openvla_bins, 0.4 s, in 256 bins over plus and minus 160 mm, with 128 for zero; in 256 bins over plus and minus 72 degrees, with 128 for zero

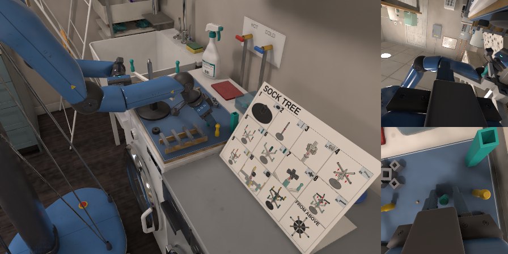R 76 -27 1142, 45 55 70, 43 56 -71, 36. L -266 -122 1129, 28 59 -75, 96 -17 22, 0. Base. Camera 1570, 0 -79 -62

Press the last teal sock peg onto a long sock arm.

128 128 128 128 128 128 0 128 128 128 128 128 128 0 128 128 128
